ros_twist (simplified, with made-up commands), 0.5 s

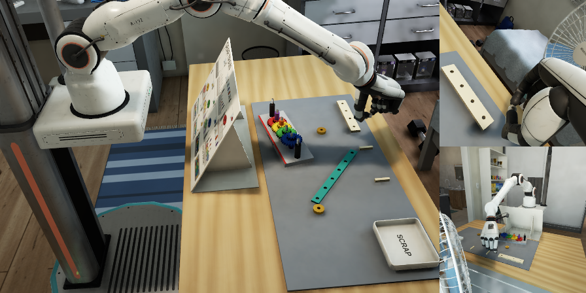R 865 12 65, 1 7 -100, 89 46 4, 2, tips 24 48 154, 26 81 156, 9 62 97, -14 58 86, -30 57 78. Base. Camera 427 -1044 842, -2 78 -63, 100 -3 -7

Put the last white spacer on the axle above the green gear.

twist: {linear: {x: 0.008, y: -0.007, z: 0.013}, angular: {x: -0.01, y: 0.01, z: -0.69}}
gripper: {position: 0.000}
thumb: {thumb_x: 0.000, thumb_y: 0.000, thumb_z: 0.000}
index: {index_x: 0.000, index_y: 0.000, index_z: 0.000}
middle: {middle_x: 0.000, middle_y: 0.000, middle_z: 0.000}
ring: {ring_x: 0.000, ring_y: 0.000, ring_z: 0.000}
little: {little_x: 0.000, little_y: 0.000, little_z: 0.000}
cmd_vel: {linear: {x: 0.000, y: 0.000}, angular: {z: 0.000}}
